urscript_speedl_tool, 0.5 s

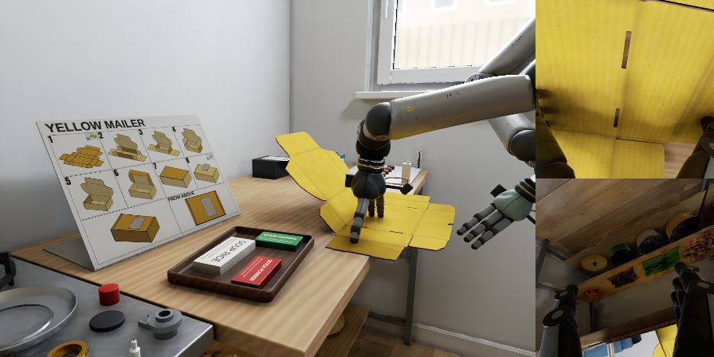R 552 347 936, -52 81 28, -70 -20 -69, 126, tips 0 -75 145, 23 74 147, 0 74 147, -23 74 147. L 225 301 851, -6 100 4, -43 1 -90, 126, tips 0 103 124, 23 -104 127, 0 -104 127, -23 -103 128. Base. Camera 1138, 0 20 98, 100 1 0

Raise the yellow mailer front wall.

speedl(in_tool([-0.055, 0.025, 0.002, 0.01, 0.00, 0.01]), a=5) # right
rq_move(0) # right
set_thumb([0.000, 0.000, 0.000]) # right
set_index([0.000, 0.000, 0.000]) # right
set_middle([0.000, 0.000, 0.000]) # right
set_ring([0.000, 0.000, 0.000]) # right
speedl(in_tool([0.001, 0.000, 0.005, 0.00, 0.00, 0.00]), a=5) # left
rq_move(0) # left
set_thumb([0.000, -0.002, 0.000]) # left
set_index([0.000, 0.004, 0.003]) # left
set_middle([0.000, 0.001, 0.002]) # left
set_ring([0.000, 0.001, 0.002]) # left
set_base([0.000, 0.000, 0.000])
